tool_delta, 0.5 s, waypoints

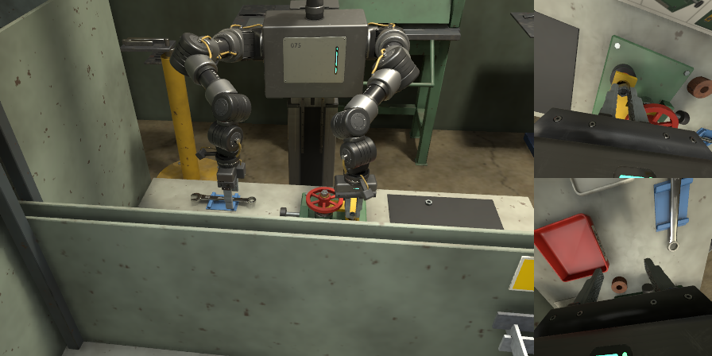R -139 870 1076, 0 100 0, 14 0 99, 72. L 209 899 1019, 0 100 0, -100 0 2, 18. Camera 1019, -2 60 80, 100 4 0

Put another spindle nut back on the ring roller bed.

R500500500 L502497501500500637482
